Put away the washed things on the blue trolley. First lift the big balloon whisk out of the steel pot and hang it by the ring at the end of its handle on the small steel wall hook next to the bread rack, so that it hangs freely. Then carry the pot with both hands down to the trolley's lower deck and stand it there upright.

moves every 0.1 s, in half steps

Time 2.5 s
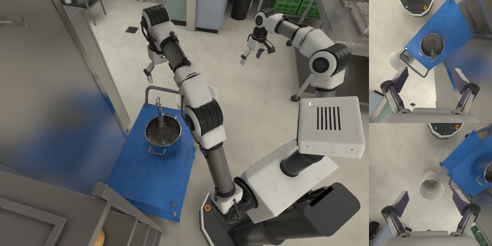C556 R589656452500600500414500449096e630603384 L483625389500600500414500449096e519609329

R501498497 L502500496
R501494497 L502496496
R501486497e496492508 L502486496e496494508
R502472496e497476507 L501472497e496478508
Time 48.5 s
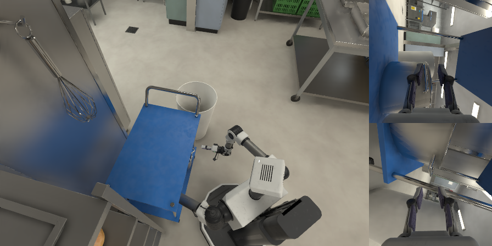C556 R547882439406520527473407477036e599792424 L453890380491474596490404473036e476828329

hold
hold
hold
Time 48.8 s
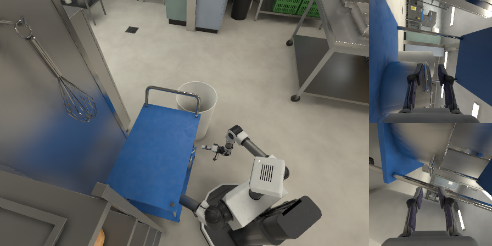C556 R547882439406520527473407477036e599792424 L453890380491474596490404473036e476828329

hold
hold
hold
hold
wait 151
done
